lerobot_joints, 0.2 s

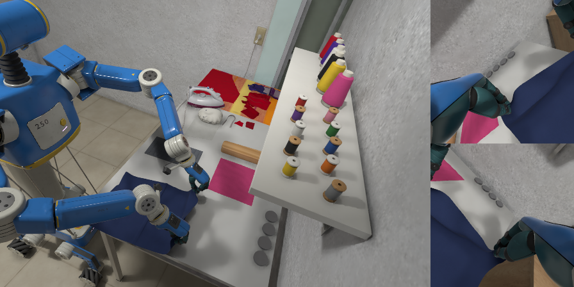R joints 81 51 -80 77 65 -55 52, 734 -177 101, 0 0 -100, 100 1 0, 0, tips 15 40 125, 21 49 125, 5 50 126. L joints 92 34 -92 70 67 -56 67, 731 36 103, 1 0 -100, -100 -1 -1, 0, tips 15 -39 125, 20 -50 125, 5 -51 125. Torso joints 542. Base. Camera 844 -543 917, -10 73 -68, 94 29 16
{"right_j1.pos": 80.6, "right_j2.pos": 51.2, "right_j3.pos": -79.8, "right_j4.pos": 77.0, "right_j5.pos": 65.4, "right_j6.pos": -55.4, "right_j7.pos": 51.9, "right_grip.pos": 0, "right_thumb_x.pos": 14.7, "right_thumb_y.pos": 39.8, "right_thumb_z.pos": 125.2, "right_index_x.pos": 21.0, "right_index_y.pos": 49.0, "right_index_z.pos": 125.2, "right_middle_x.pos": 4.6, "right_middle_y.pos": 49.9, "right_middle_z.pos": 125.9, "left_j1.pos": 92.1, "left_j2.pos": 34.1, "left_j3.pos": -91.8, "left_j4.pos": 70.1, "left_j5.pos": 67.5, "left_j6.pos": -56.4, "left_j7.pos": 67.1, "left_grip.pos": 0, "left_thumb_x.pos": 14.9, "left_thumb_y.pos": -38.9, "left_thumb_z.pos": 125.5, "left_index_x.pos": 20.3, "left_index_y.pos": -49.7, "left_index_z.pos": 125.4, "left_middle_x.pos": 4.6, "left_middle_y.pos": -50.7, "left_middle_z.pos": 125.3, "t1.pos": 541.8, "forward.pos": 0.0, "left.pos": 0.0, "turn_left.pos": 0.0}

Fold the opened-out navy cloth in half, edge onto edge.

{"right_j1.pos": 81.1, "right_j2.pos": 57.1, "right_j3.pos": -78.9, "right_j4.pos": 88.0, "right_j5.pos": 63.0, "right_j6.pos": -58.3, "right_j7.pos": 57.4, "right_grip.pos": 0, "right_thumb_x.pos": 17.2, "right_thumb_y.pos": 59.5, "right_thumb_z.pos": 117.7, "right_index_x.pos": 19.6, "right_index_y.pos": 37.0, "right_index_z.pos": 120.1, "right_middle_x.pos": 4.9, "right_middle_y.pos": 44.0, "right_middle_z.pos": 122.8, "left_j1.pos": 94.2, "left_j2.pos": 39.1, "left_j3.pos": -91.6, "left_j4.pos": 81.2, "left_j5.pos": 64.1, "left_j6.pos": -59.3, "left_j7.pos": 74.1, "left_grip.pos": 0, "left_thumb_x.pos": 16.4, "left_thumb_y.pos": -58.7, "left_thumb_z.pos": 118.1, "left_index_x.pos": 19.8, "left_index_y.pos": -37.3, "left_index_z.pos": 120.3, "left_middle_x.pos": 4.9, "left_middle_y.pos": -44.7, "left_middle_z.pos": 122.5, "t1.pos": 541.8, "forward.pos": 0.0, "left.pos": 0.1, "turn_left.pos": 0.0}
